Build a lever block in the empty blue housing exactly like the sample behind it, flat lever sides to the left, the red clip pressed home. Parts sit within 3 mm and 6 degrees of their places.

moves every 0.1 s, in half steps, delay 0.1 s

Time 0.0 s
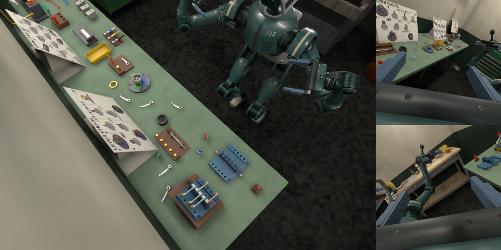C564 R514683490552506415419536453110e471751548 L578689393405508530527478594110e648755399

hold
R500496500 L500496500
R500484500e500484500 L500484500e500484500
R500468500e500468500 L500468500e500468500
R500452500e500454500 L500452500e500454500
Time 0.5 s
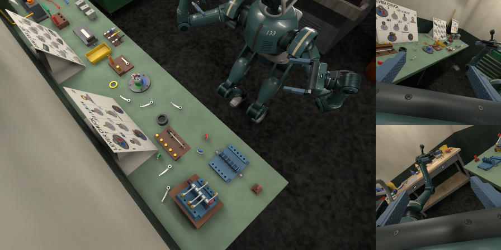C564 R514680490552506415419536453110e471750548 L578686393405508530527478594110e648754399

R500444500e498444498 L500444500e498446498
R500450500e498448500 L500450500e500450498
R500460500e500460500 L500460500e500460500
R500462500e500464500 L500462500e500462500
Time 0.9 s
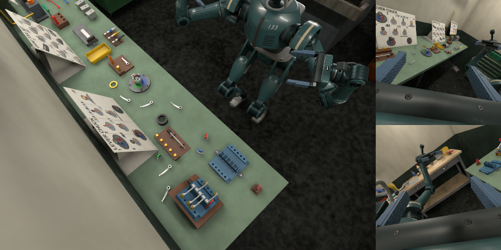C564 R514670490552506415419536453110e471739548 L578676393405508530527478594110e648743399

R500462500e500462500 L500462500e500462500
R500464500e500464500 L500464500e500464500
R500464500e500464500 L500464500e500464500
R500466500e500466500 L500466500e500466502
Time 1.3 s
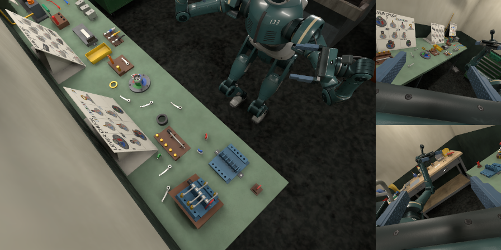C564 R514662490552506415419536453110e471731548 L578668393405508530527478594110e648735399

R500474500e504476502 L500474500e504474504
hold
hold
hold
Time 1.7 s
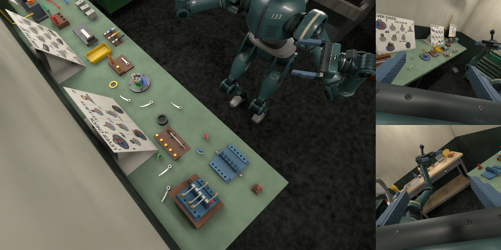C564 R514658490552506415419536453110e471726548 L578664393405508530527478594110e648730399

hold
hold
R492514497502502502460
R481532494505504505460
R463556490509506509460
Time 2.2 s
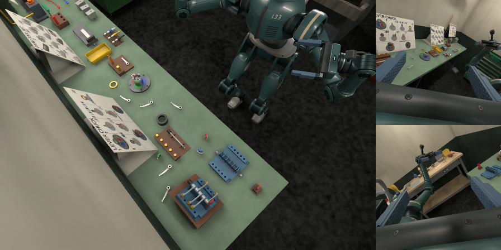C564 R514659489552507415419535453106e471727549 L578664393405508530527478594110e648730399

R452572484513508514460
R442586481514508516460
R438592481514508516460
R438596483516510516460e517544526
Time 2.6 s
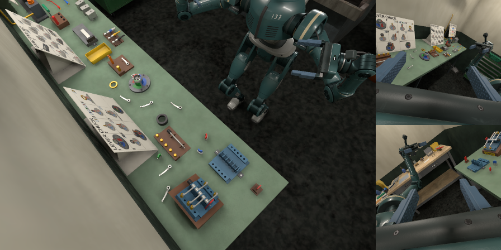C564 R504673486547518413414532460070e473734554 L578664393405508530527478594110e648730399

R438594483516512516467
R438594481516510516500
R438594481516510516500
R436594482516510518500
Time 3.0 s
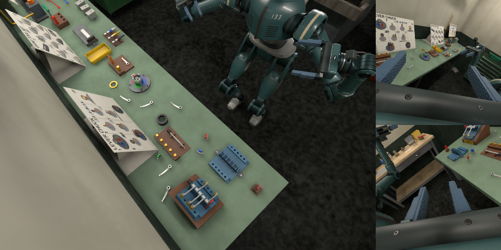C564 R491693483538532413408526470034e477743559 L578664393405508530527478594110e648730399

R436592482516510518500
R436594482516510516500e514524516
R438594483516512516500
R436592482514512516500
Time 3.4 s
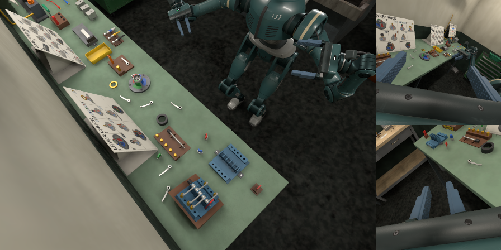C564 R477713479527545415404517479028e480748564 L578664393405508530527478594110e648730399

R433592484514510518500
R437590485514510516500
R443582485514510516500
R455568489513508512500
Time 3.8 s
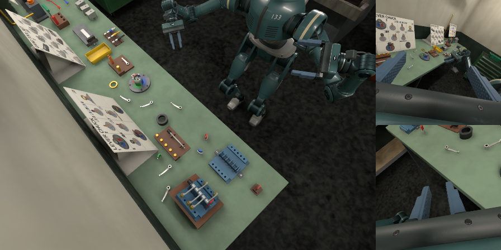C564 R464732476515557419401508487028e483751567 L578664393405508530527478594110e648730399

R467550492509506509500e504510496
R478532495505504507500
R486520496504502504500
R492510499
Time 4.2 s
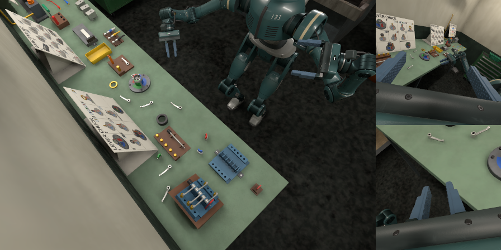C564 R456743474507563423400501492028e484753567 L578664393405508530527478594110e648730399

hold
hold
hold
B503499502
B511498509
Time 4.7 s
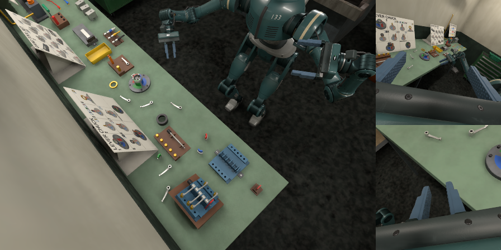C564 R455745473507564423400500492028e483753566 L578664393405508530527478594110e648730399

B523495520
B535493531
B546491540
B555490547
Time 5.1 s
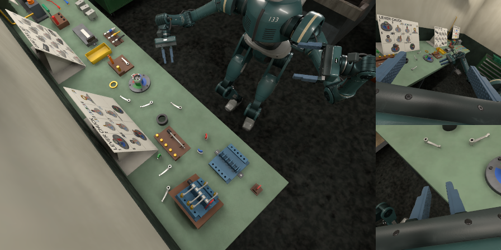C564 R451744462510563423401500487028e474753556 L578664387403508525522478595110e647730397

B561489553
B565489557
B566488558
B564489556
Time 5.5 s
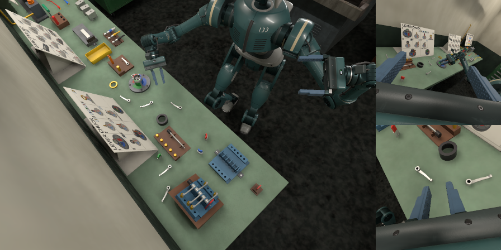C564 R442745425522564426404500472028e450753522 L578664370401508510508478597110e645730390

B560489552
B555490547
B547491541
B537493533
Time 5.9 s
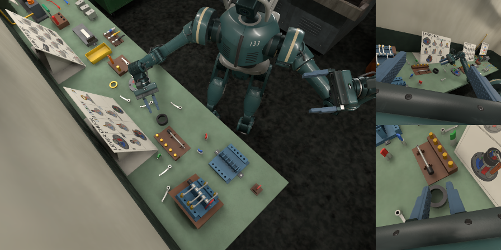C564 R438745386533564430409501458028e431753483 L580664353400508494493478597110e644730383

B525495522
B513497512
hold
hold
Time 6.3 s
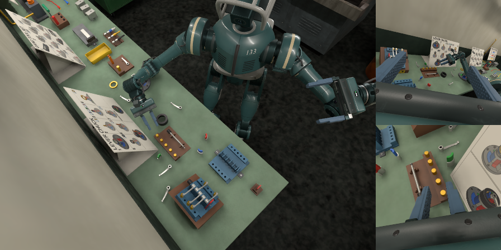C564 R438745367538564433413501451028e425753464 L583664344401508487486478596110e644730380

hold
hold
R500504498
R503524492
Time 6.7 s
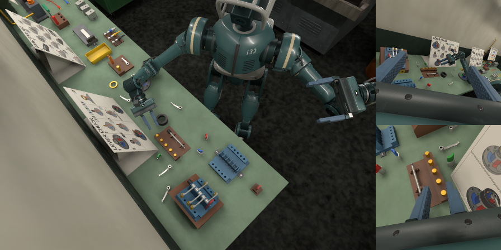C564 R438745368538564433413500451028e425753464 L583664345401508487486478596110e644730380

R504548486
R506560485
R498498502498500500500 L496498504
hold
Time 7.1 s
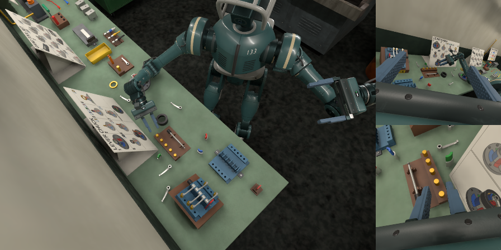C564 R438747366537564432413499451028e425754465 L583664345401508487486478596110e644730380

hold
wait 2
R496502502500500500500
Re493492505
R498502502e489486511
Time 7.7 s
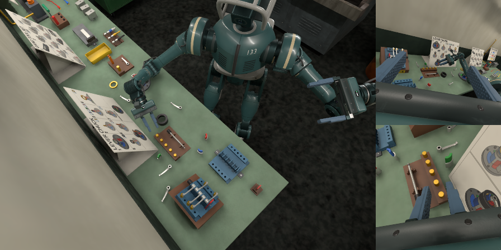C564 R438746366536563432412498452028e425754465 L584664345401508487486478596110e644730380

Re488482513
hold
hold
hold
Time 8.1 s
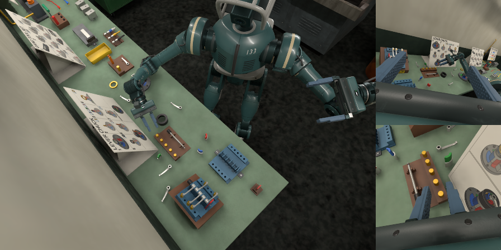C564 R438746367536563432412498452028e423751467 L583664345401508487486478596110e644730380

L500500500
hold
R500494500e500492500 L500494500e500494500
R500478500e500478500 L500480500e500480500
R500462500e500462500 L500462500e500462500
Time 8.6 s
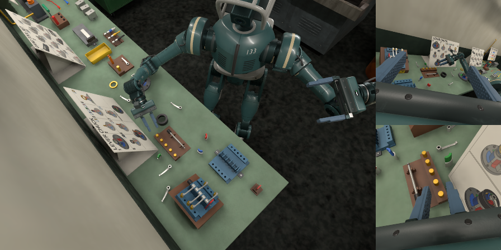C564 R438746366537563432412498452028e423751467 L583663345401508487486478596110e644729380

R500450500e498454498 L500450500e500450498
R500446500e498452496 L500446500e500448496
R500452500e498456498 L500452500e500454498
R500458500e500458500 L500458500e500458500
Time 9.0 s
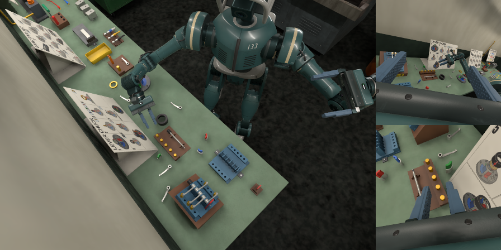C564 R437736367537563432412498452028e423742466 L583654345401508487486478596110e644720380

R500462500e500460502 L500462500e500462502
R500464500e502462502 L500464500e500464502
R500476500e504468504 L500474500e502474504
L500490500
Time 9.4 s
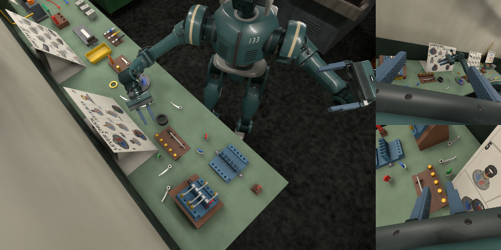C564 R437728367537563432412498452028e423733466 L583645345401508487486478596110e644711380

hold
hold
hold
hold
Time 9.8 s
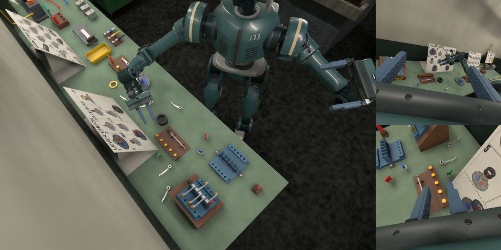C564 R438727366537563432412498452028e423731467 L583644345401508487486478596110e644710380

R505520495
R512544487
R520572480502500498500
R525588479
